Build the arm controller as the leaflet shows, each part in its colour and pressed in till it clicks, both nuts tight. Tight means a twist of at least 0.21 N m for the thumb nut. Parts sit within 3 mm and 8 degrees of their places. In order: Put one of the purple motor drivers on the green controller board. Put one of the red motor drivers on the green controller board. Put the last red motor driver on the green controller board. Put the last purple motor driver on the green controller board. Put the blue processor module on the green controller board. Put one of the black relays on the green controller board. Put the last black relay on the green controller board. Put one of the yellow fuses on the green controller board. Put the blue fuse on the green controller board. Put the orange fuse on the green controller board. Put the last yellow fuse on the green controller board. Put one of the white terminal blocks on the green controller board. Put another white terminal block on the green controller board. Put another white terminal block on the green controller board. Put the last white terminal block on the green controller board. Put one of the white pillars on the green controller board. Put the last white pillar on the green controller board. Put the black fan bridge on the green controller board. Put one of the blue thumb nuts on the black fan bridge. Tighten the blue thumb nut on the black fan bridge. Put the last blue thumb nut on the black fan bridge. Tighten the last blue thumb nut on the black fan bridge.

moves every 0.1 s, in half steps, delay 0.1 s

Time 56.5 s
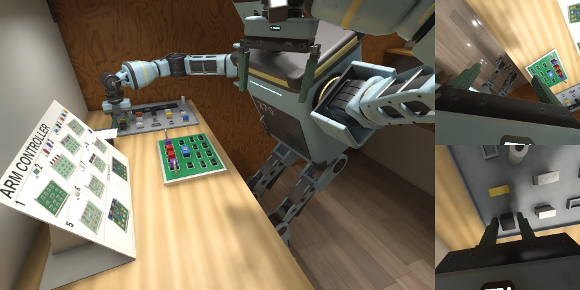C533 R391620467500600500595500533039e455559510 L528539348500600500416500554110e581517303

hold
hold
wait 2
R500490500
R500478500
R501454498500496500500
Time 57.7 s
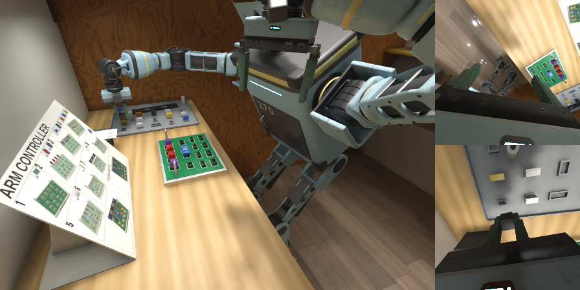C533 R397605462500600499589501546025e456553513 L528539348500600500416500554110e581517303

R582500431501460498500
R582500431501460498500
R582500431498458499500e496492486
R583500429498458499500
R583500429498460499500
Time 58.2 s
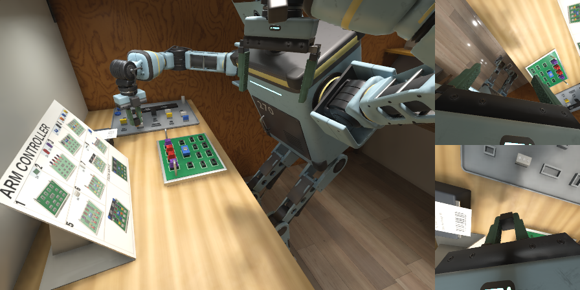C533 R420604444500600500564500577025e456552513 L528539348500600500416501554110e581516303

R582502431501460498500
R582500431501460498500
R583498429498460499500
R582498431498460499500
R582500431500460500500e493494439
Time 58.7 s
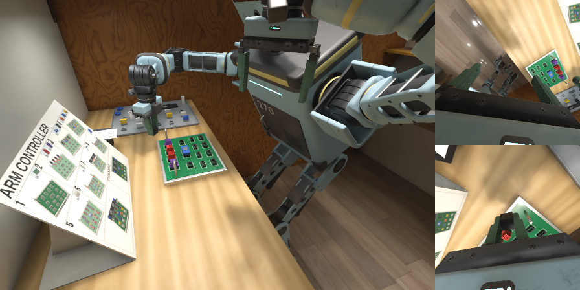C533 R443604425500600500531500595025e454552502 L528539348501600500416501554110e581516303

R582500431500460500500e495496435
R583500432500460500500e499494428
R582498431498460499500
R582500431498460499500
R576512437501462498500
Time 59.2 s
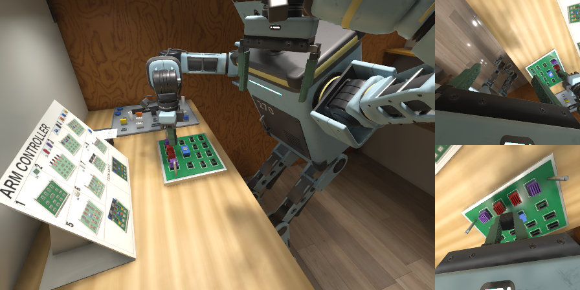C533 R466604407500600500493500600025e453551484 L528539348500600500416500554110e581516303

R564524446500464500500
R538536468500478500500
R517540486498490499500
R504526497498496499500
hold
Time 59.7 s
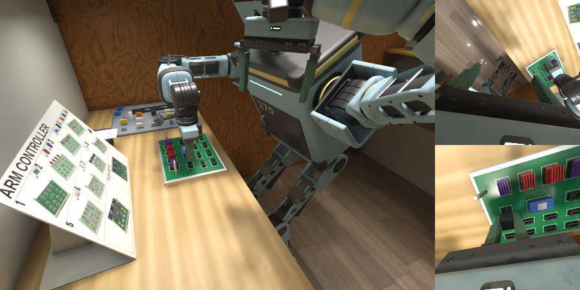C533 R479611395500600500468500595025e455555469 L528539348500600500416500554110e581516302

hold
hold
hold
R496502498
R496504495502502501500
R497508496
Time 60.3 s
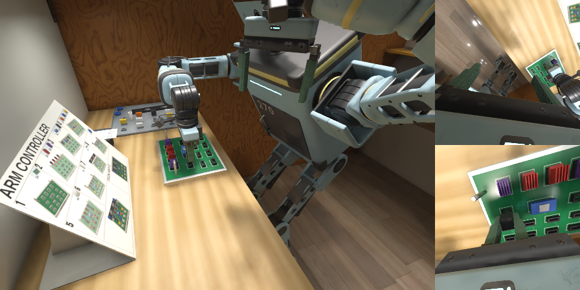C533 R479612395500600499467501594025e455556469 L528539348500600500416500554110e581516302

R498512499
R497518501
R500522500
R500522500
R500526500
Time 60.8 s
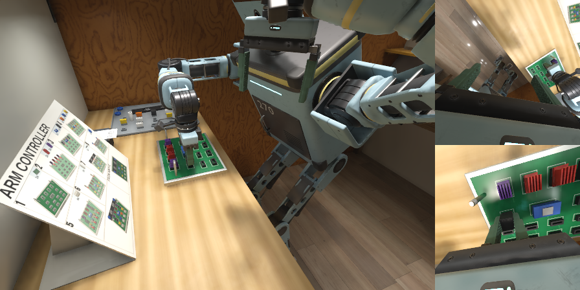C533 R479615395500600500468500595025e455558469 L528539348500600500416500554110e581516302

R500528500
R500520500
R500512500
R500504500
R500502500
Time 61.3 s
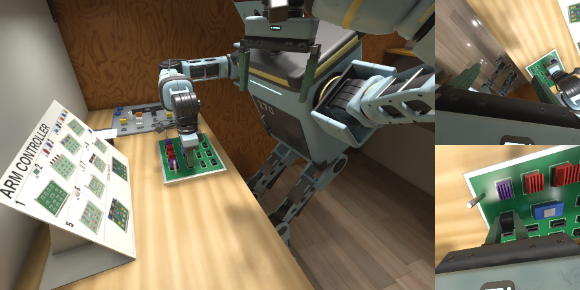C533 R479617395500600500468500595025e455558469 L528539348500600500416500554110e581516302

hold
hold
R500502500500500500510
hold
hold
hold
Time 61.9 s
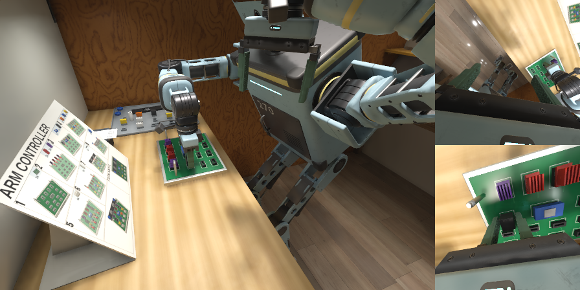C533 R479617395500600500468500595035e455559469 L528539348500600500416500554110e581516302

R500492500
R500480500
R500460500
R499438502500504500500
R488432521500514500500
R474440552500526500500e490462556
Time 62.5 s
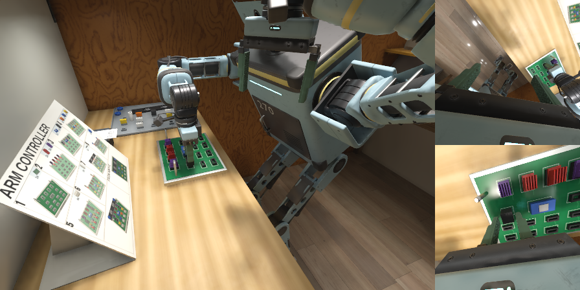C533 R479608395500600500469500595035e455554469 L528539348500600500416500554110e581516302

R459462578500534500500e488476585
R450484591500536500500e491488598
R447498596500536500500
R448502599501536498500
R448502597501536498503
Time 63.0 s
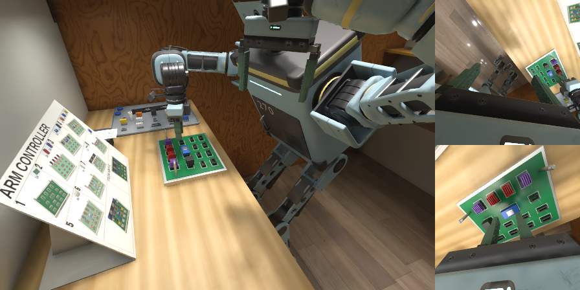C533 R467599415499600499499501600035e453549492 L528539348500600500416500554110e581516303

R448502597500536500500
R448502599502536501500
R448502599502536501500
R448502599500536500500e536502588
R448502597500536500500e540496584
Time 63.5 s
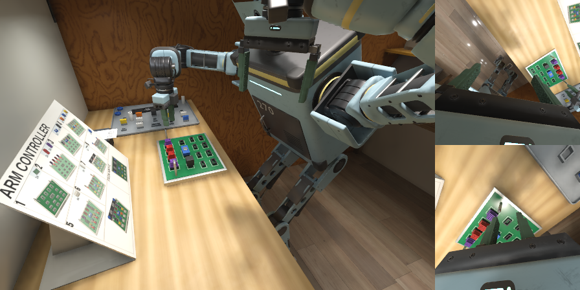C533 R453600442500600500533500595038e458551520 L528539348500600500416500554110e581517302

R448502599500538500500
R448502599502538501500
R448504599503536499500
R448500597500536500500
R448500597500536500503
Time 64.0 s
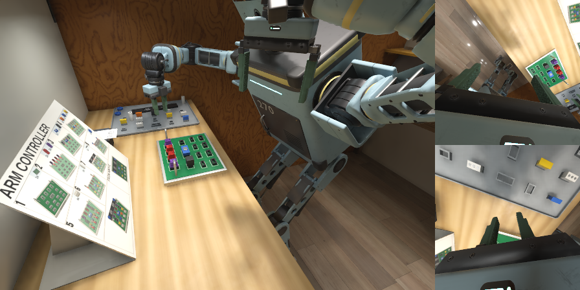C533 R438601469500600500563500577038e470552540 L528539348500600500416500554110e582516302

R448502597502536501500
R448504597502536501500
R448502599500536500500
R451512592500534500500
R459534578502534501500
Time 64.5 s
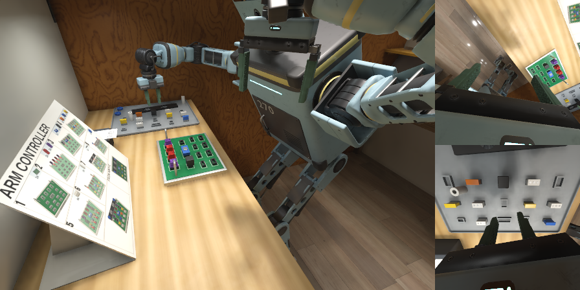C533 R423601496500600499586500551041e479553550 L528539348500600500416500554110e582516302

R472548555502526501500
R485550526502514501500
R495538509502506501500
R499518502
hold
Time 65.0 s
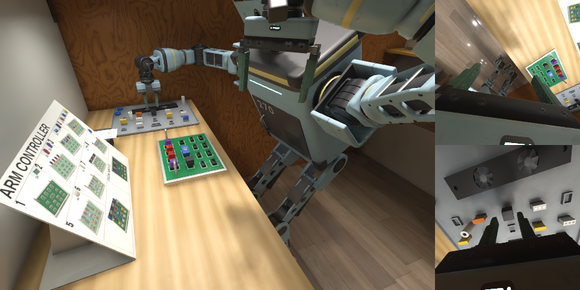C533 R417612508500600500594500533041e481555552 L528539348500600500416500554110e582516302

R501500498499500502500
hold
hold
hold
R501518498
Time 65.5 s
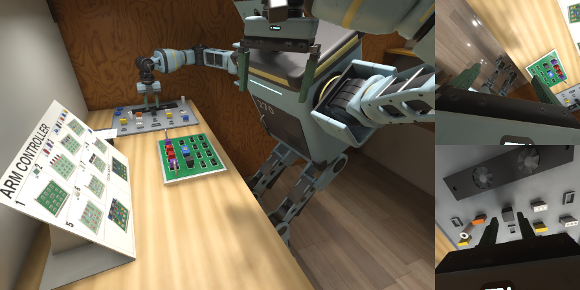C533 R417612508499600500594501533041e481556552 L528539348500600500416500554110e582516302

R502536496501502498500
R502540496
R500532500
R502518501
hold
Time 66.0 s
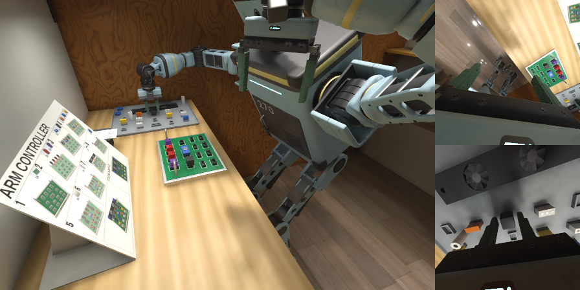C533 R417620508500600500595500532041e480557551 L528539348500600500416500554110e582516302

hold
R500500500500500500475
hold
hold
hold
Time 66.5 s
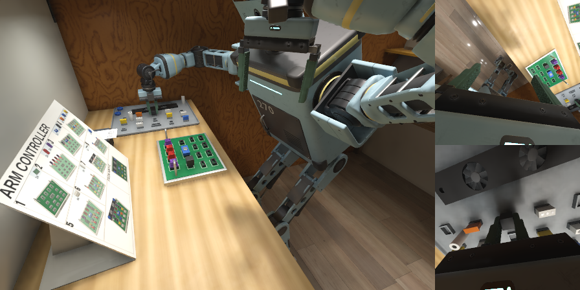C533 R417620507500600500595500532025e481557551 L528539348500600500416500554110e582516302

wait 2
R500490500
R500476500
R499454497500496500500
R504438493500490500500
R519436469500476500500e497484501
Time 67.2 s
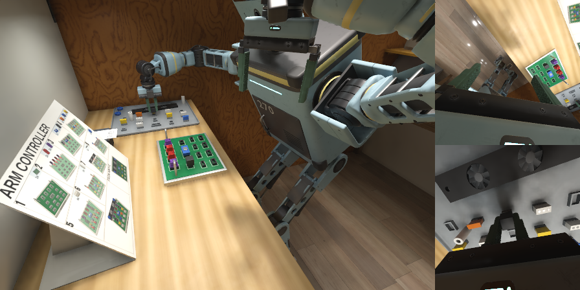C533 R417615507500600500594500533025e481556552 L528539348500600500416500554110e582516302

R536446442500458500500e495484497
R547468423500450500500e486490488
R552490414499450497500
R555500409499450497500
R558502408498450499500
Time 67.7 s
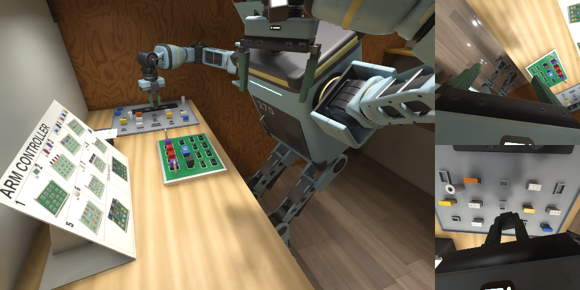C533 R427604492500600500576500565025e479553550 L528539348500600500416500554110e581517303

R557500410498450499500
R557500410500450500500
R557500410500450500500e462492454
R557500410498450499500
R557498410499450497500
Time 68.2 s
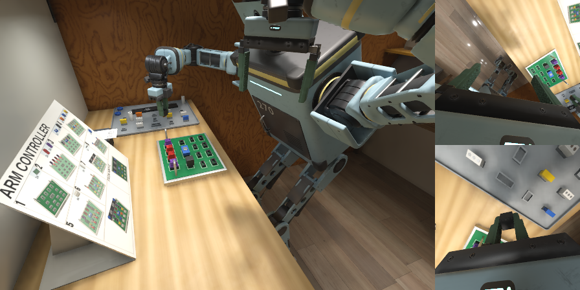C533 R443604467499600500537500593025e470553540 L528539348500600500416501554110e581517303

R557500410499450497500
R555500409500450500500e458494422
R556502412500450500500e462494420
R553510417498452499500e468500421
R544524428498456499500
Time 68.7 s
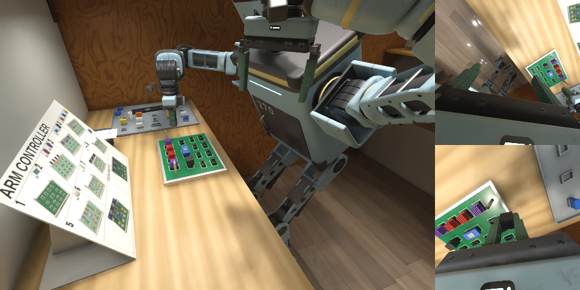C533 R459604443500600501490499599025e459552520 L528539348500600500416501554110e581516303

R526536457500472500500
R511540483500488500500
R502524496497496501500
R501508503
R499500502
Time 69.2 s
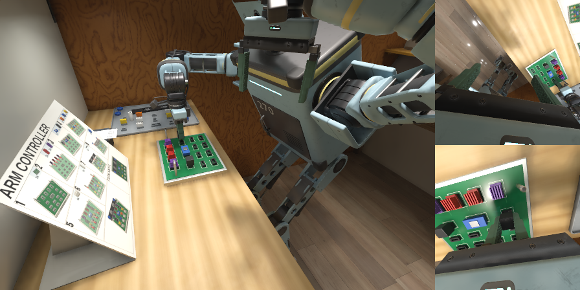C533 R466612433500600500467500594025e455556509 L528539348500600500416501554110e581516303

hold
hold
hold
R503506499
R503514499501502498500
R503520499
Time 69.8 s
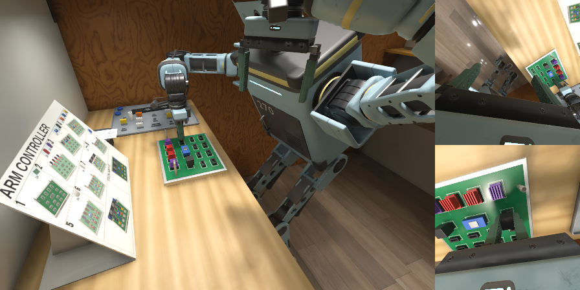C533 R466613433500600500467500594025e455556510 L528539348500600500416500554110e581516303

R500524500500500500500
R500524500
R499526502
R500526500
R500520500
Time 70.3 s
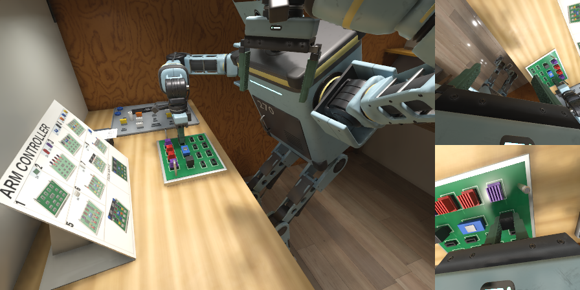C533 R466616433500600500468500595025e455558510 L529539348500600500416500554110e581516303

R500512500
R500504500
hold
hold
hold
R500500500
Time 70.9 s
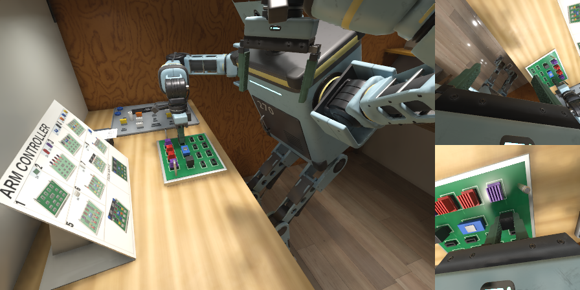C533 R466616433500600500468500595025e455558509 L528539348500600500416500554110e581517303

hold
hold
hold
R500500500500500500510
hold
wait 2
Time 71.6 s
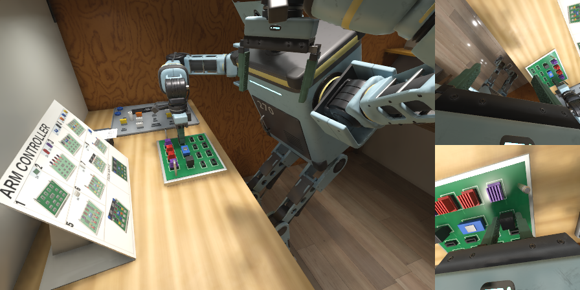C533 R466616433500600500468500595035e455558510 L528539348500600500416500554110e581516303

R500496500
R500484500
R500466500500502500500
R497444501500506500500
R486432508500514500500
R460434523500530500500
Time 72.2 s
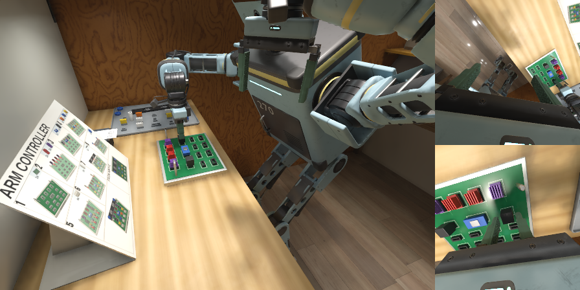C533 R466609433500600500470500595035e455555510 L528539348500600500416500554110e581516303

R435450539501544498503
R418480553501550498500
R411504558502550501500e517498544
R408512559502550501500e516502541
R405512560499550502503e513502530
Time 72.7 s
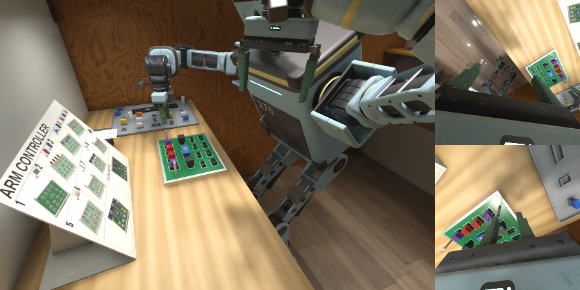C533 R448599444501600500508500600038e459551520 L528539348500600500416500554110e581516302

R408512559499550502500
R408508559501548503500
R408512559502548501500
R406512558502550501504
R406512558502550501500
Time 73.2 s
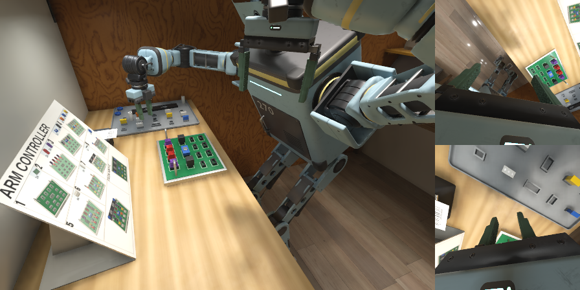C533 R422602460500600500553500585041e461553526 L528539348500600500416500554110e581517303

R409512557501550503500
R409512557501550503500
R409514557501548503500e484498466
R415520551501546503500
R432528540501538503500
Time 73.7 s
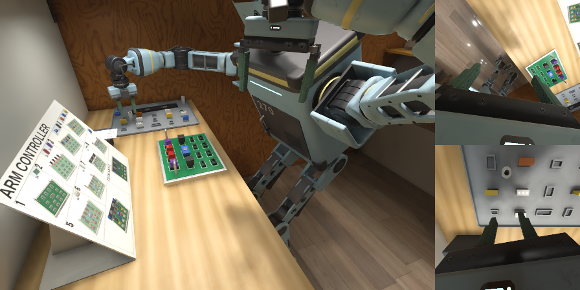C533 R397606475501600500586499551045e459554521 L528539348500600500416500554110e581516303

R461540524502524501500
R484538507502510501500
R496520500
R500506500499500502500
hold
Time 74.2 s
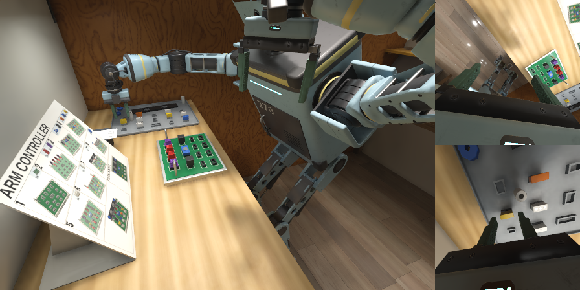C533 R387614481500600501595499532045e456557514 L528539348500600500416500554110e581516302

hold
hold
R498514499
R496528498
R498532499
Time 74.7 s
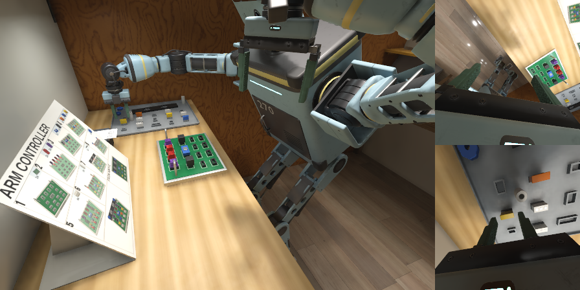C533 R386615481500600500595500532045e457557514 L528539348500600500416500554110e581516302

R500526500500498500500
R500514500
hold
R500500500
R500500500500500500476
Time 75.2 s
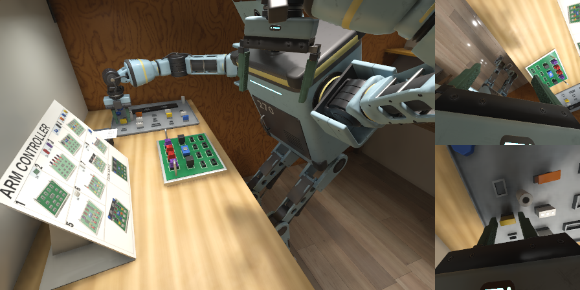C533 R386620481500600500594500533045e456560514 L528539348500600500416500554110e581516302

hold
hold
hold
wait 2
R500490500
R500478500
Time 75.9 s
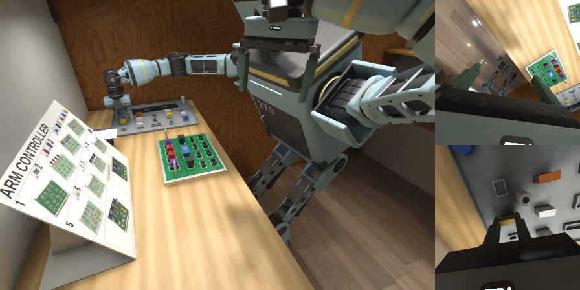C533 R386620481500600500594500533030e456560514 L528539348500600500416500554110e581516302

R500454500500498500500
R505432496500494500500
R519418483500482500500
R538420468501472498500
R559442451501468498500
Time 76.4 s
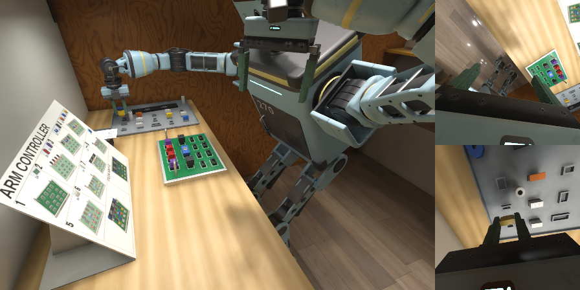C533 R388606480499600500592501539030e457554516 L528539348500600500416501554110e581516302

R574470436499466497500
R583490429498466499500e507492520
R584498427498468499500
R585502428499468497500
R585502428499466497500
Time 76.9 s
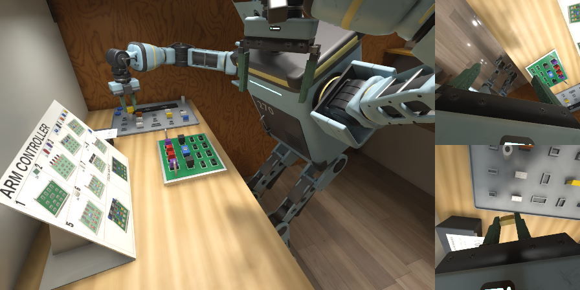C533 R408598463499600500575501566030e459550521 L528539348501600500416501554110e581517302

R586502427499466497500
R586502427500466500500
R585500426500466500500e488494468
R584500427499466497500e488490464
R584500430499466497500
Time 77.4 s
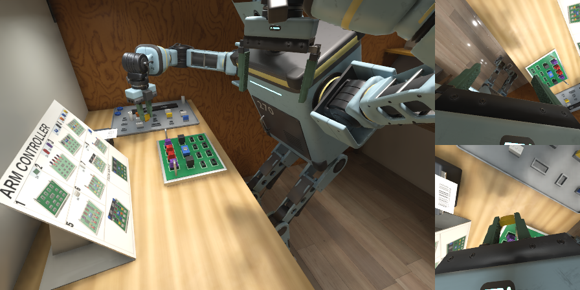C533 R432598444499600500550500586030e457550517 L528539348500600500416501554110e581517303

R584500430498468499500
R585502428500468500500
R584500427500466500500
R584500427501466498500
R584500430499466497500e492496423
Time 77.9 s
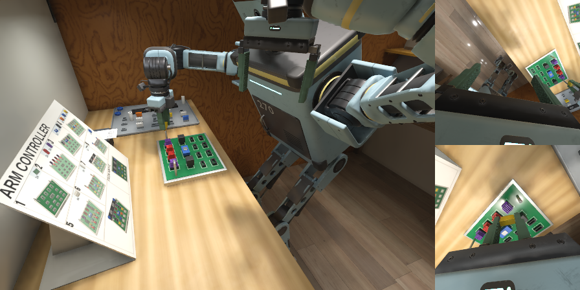C533 R455598425499600500521500598030e454550502 L528539348501600500416501554110e581516302

R584500430498466499500e497492418
R584500430498468499500e502494414
R585502428500468500500e506494410
R582510431500466500500
R568534444498468499500
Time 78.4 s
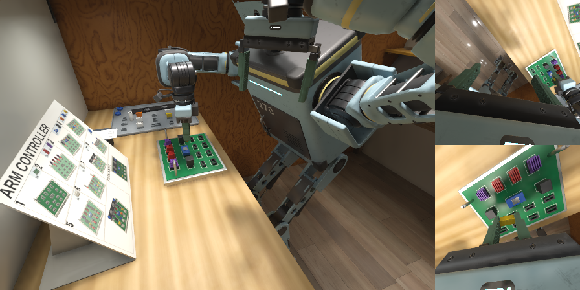C533 R479598406500600501489499599030e453548479 L528539348500600500416500554110e581516303

R551558457498472499500
R527562476500480500500
R509550491500490500500
R503528499
hold
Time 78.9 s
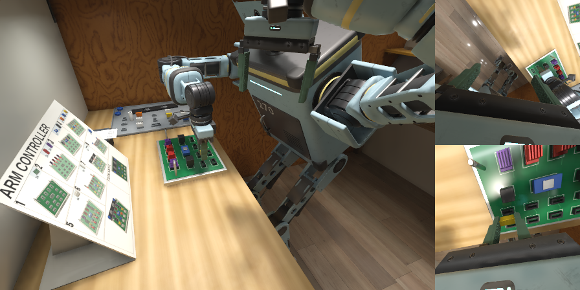C533 R490611396500600500467500595030e456555465 L528539348500600500416501554110e581516303

hold
hold
hold
R497506501
R499514502499500502500
R499520502
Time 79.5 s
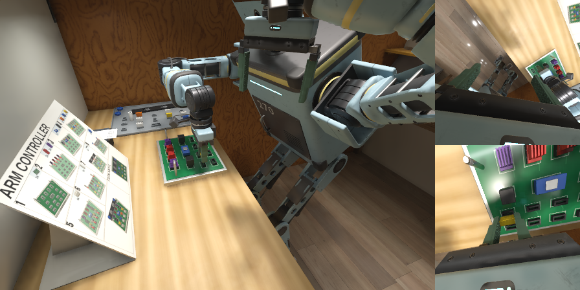C533 R490613396500600500467500595030e456556466 L528539348500600500416500554110e581516302

R499524502
R500524500
R499526502
R500528500
hold
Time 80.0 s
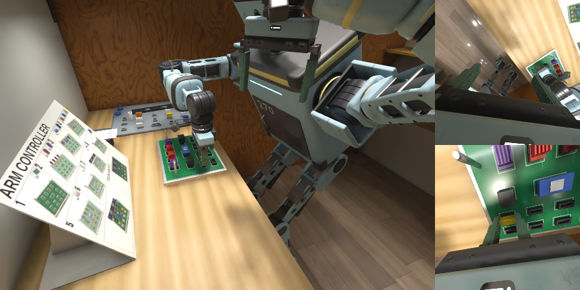C533 R490616396499600499467500594030e456559466 L528539348500600500416500554110e581516302

R499512502
R499504502
hold
R500502500
hold
hold
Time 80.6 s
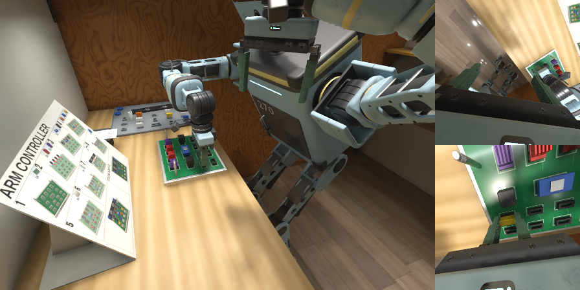C533 R490616396499600499467500594030e456559466 L528539348500600500416500554110e581516302

R500502500500500500510
hold
hold
hold
R500498500
R500486500
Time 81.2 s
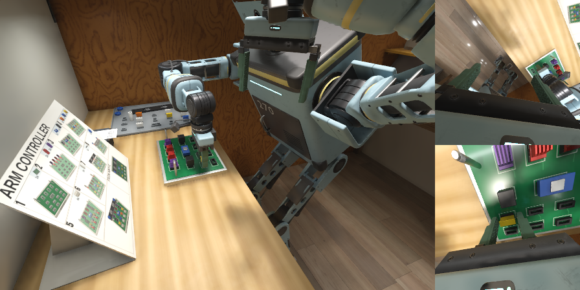C533 R490617396499600499467500594040e456559466 L528539348500600500416500554110e581516302

R500472500
R499452502500502500500
R497442510500508500500
R484452541500524500500
R473474574501538498500e483482580
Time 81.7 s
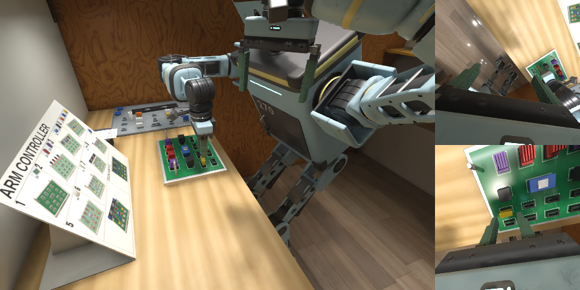C533 R490606398499600499472500596040e455554467 L528539348500600500416500554110e581516302

R466490591501544498500e485488597
R466500595500544500500e491494607
R466504595500544500500
R465504597502544501503
R465504597503544499500
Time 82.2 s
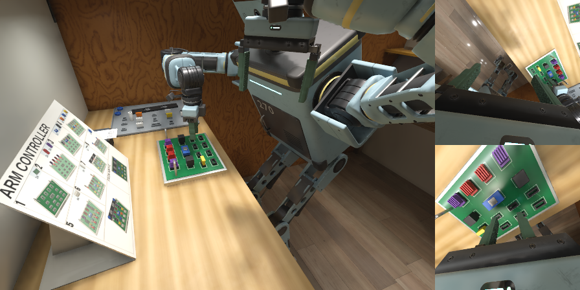C533 R480604423499600499513501599040e453551493 L528539348500600500416500554110e582516302

R466504598501546498500
R468504599500546500500
R468502599502544501500
R469502597502544501500
R471504598500544500500e560498602
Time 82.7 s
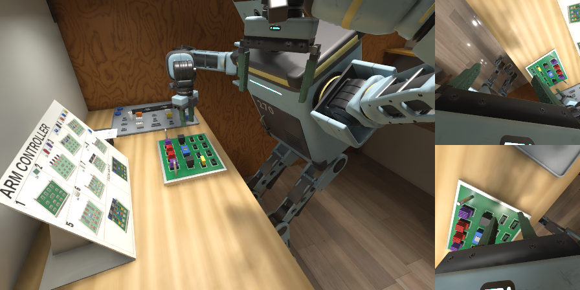C533 R471605450499600500554501584043e460553524 L528539348500600500416500554110e582516302

R473504599501544498500e568498597
R476502601501546498500
R481504601502546501500
R486506600502544501500
R489512594500542500500
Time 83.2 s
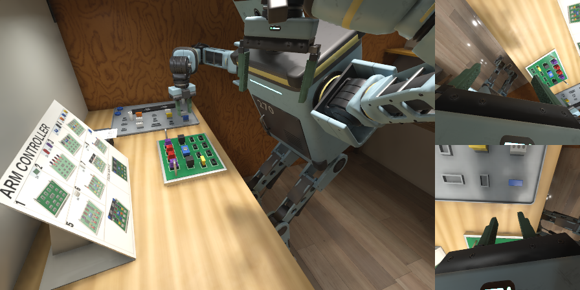C533 R464606478500600500584500554043e480554551 L528539348500600500416500554110e582516302

R489520581500538500500
R495532550502524501500
R498536520502510501500
R500524504
R499508502
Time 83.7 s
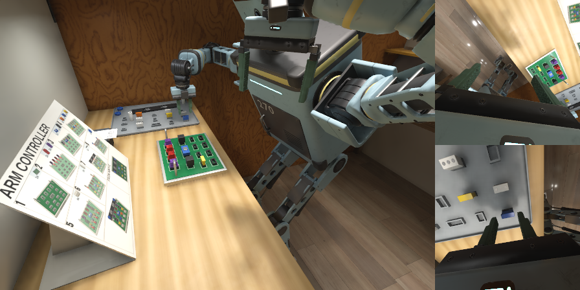C533 R462613492500600500595500533043e495554562 L528539348500600500416500554110e582516302

hold
hold
hold
R501516498
R502530496
R501532498
